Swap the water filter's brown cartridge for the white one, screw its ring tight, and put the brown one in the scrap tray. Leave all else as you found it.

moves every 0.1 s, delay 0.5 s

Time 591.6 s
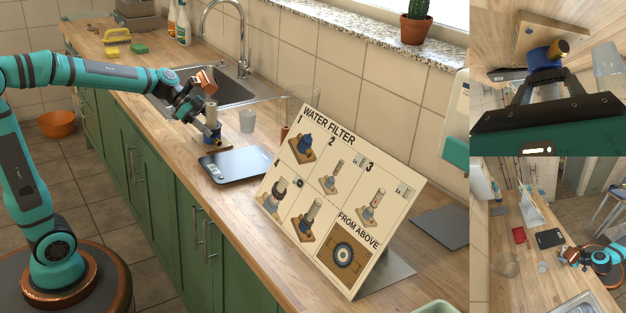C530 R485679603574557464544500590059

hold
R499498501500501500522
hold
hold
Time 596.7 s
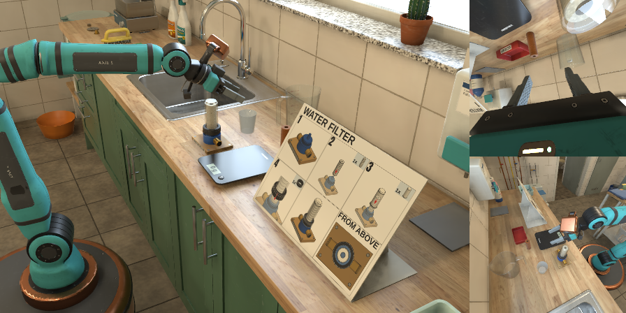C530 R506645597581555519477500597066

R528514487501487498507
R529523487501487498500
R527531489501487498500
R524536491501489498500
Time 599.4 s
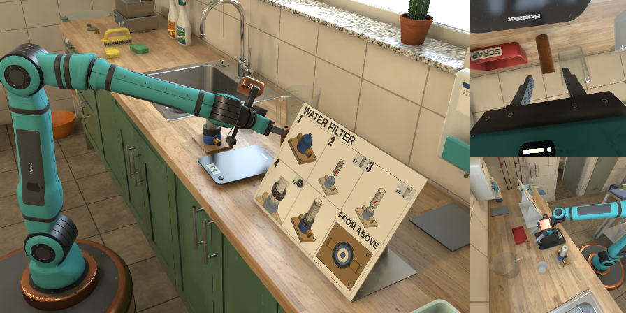C530 R534668586568550553439500579058

R512508510
R509505507
R506503505
R503501503
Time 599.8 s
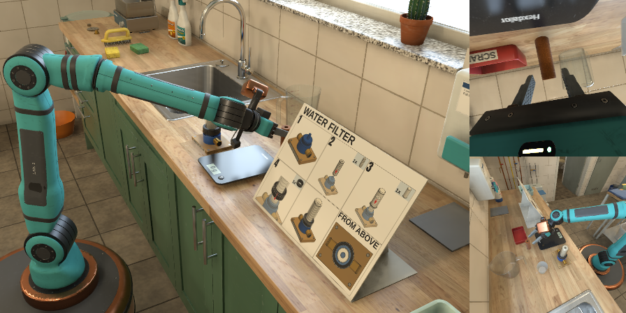C530 R538672589569550553439500579054

hold
hold
R498498500500500499460
R498498500500500499460
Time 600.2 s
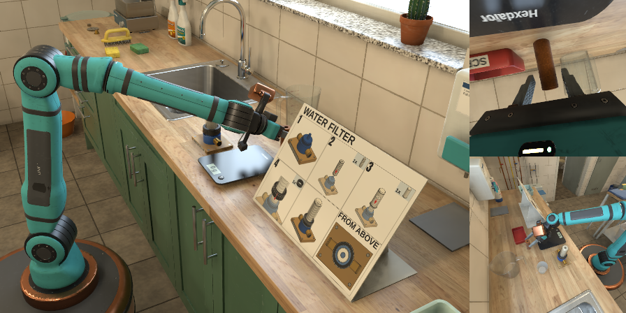C530 R543676593568550553439500579053

R499498500500500500460
hold
hold
R498499500
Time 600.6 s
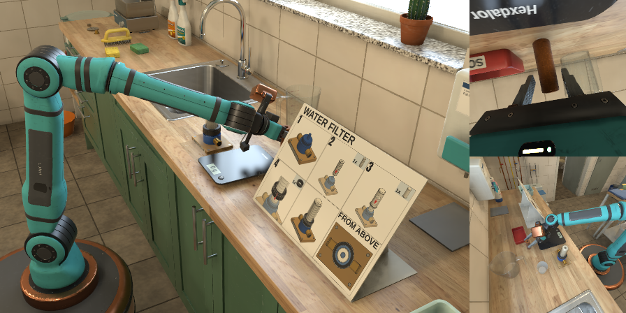C530 R544676593568550553439500579053

hold
hold
hold
R498493501
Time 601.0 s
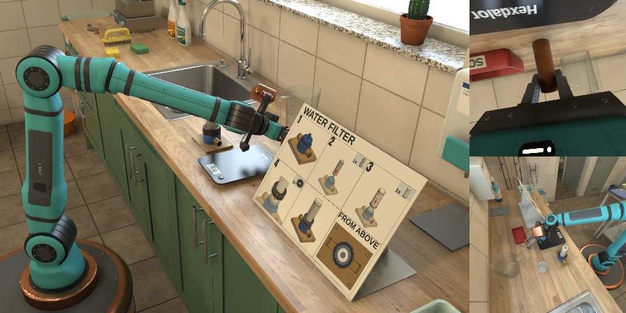C530 R544676593568550553439500579031

R498487502499500501500
R497479502497500504500
R498475501495499506500
R500474499492497509500
R502477497490495512500
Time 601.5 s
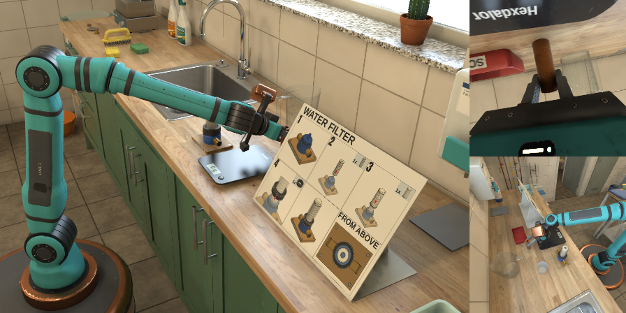C530 R544676593568550553439500579031

R503482496488494514500
R504485496488492514500
R504487496488491513500
R505489496488490513500
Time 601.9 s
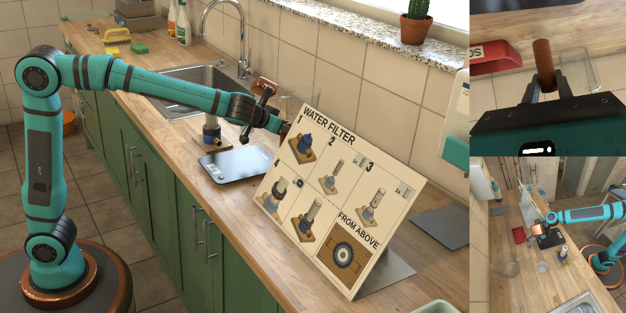C530 R544671594566554552439500579031

R505490496487490512500
R506492495487490512500
R506493494487489511500
R506494494487489510500
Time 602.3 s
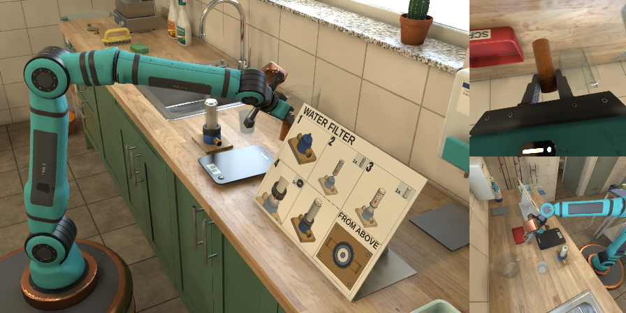C530 R545664592553571547433500574031

R506496494487488509500
R506497495487488509500
R506498494487487508500
R505499495487486507500
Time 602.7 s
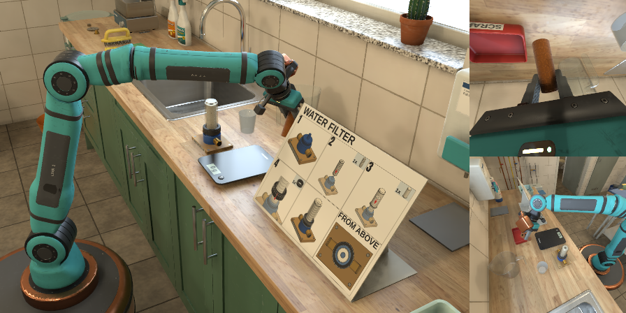C530 R547661591535584540424500565030

R504500494488485506500
R504500493488485506500
R505501492489484505500
R506501492489484504500
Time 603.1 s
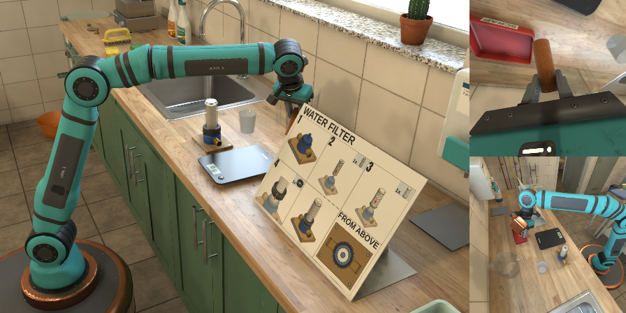C530 R550660588519594530416500554030

R505502492489484503500
R505503491489483502500
R504503492489483501500
R505503492489483501500
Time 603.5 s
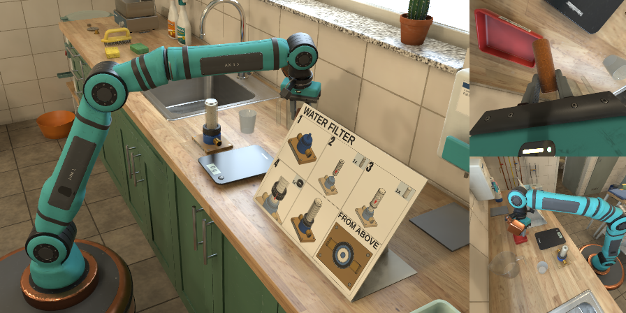C530 R552660586509598519408500540030

R506503492489483501500
R506503491489483500500
R506503490489483499500
R506503491489483498500
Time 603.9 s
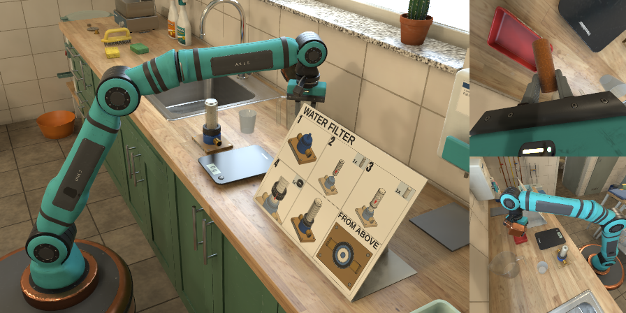C530 R554661583501600504402500518030

R508504491489483498500
R509506491489483498500
R509506490489484497500
R509508490489484496500
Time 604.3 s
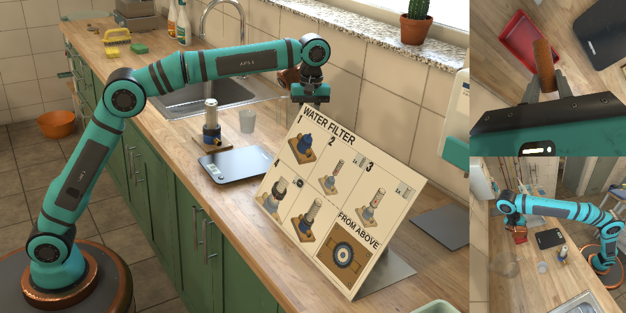C530 R557663580500600493400500498030

R509511488489484495500
R510516487489485494500
R510521487490487494500
R509523489491489495500
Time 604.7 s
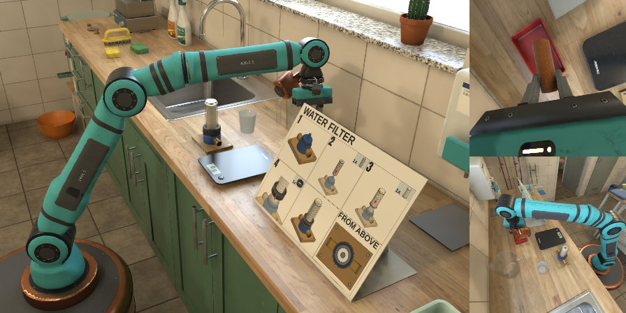C530 R560665576506597478403500474030

R506520492494492496500
R503514495496494497500
R501506497498497498500
hold
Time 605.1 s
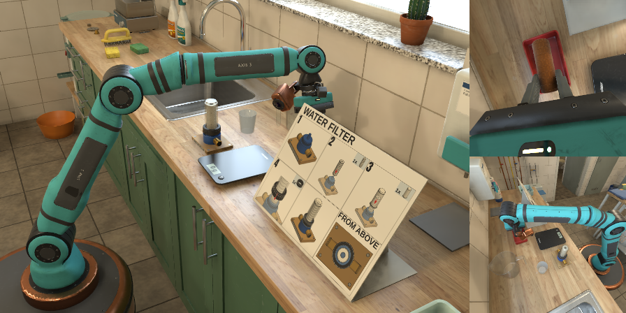C530 R564670572516593467410500455030

hold
hold
hold
R497500501499502500500
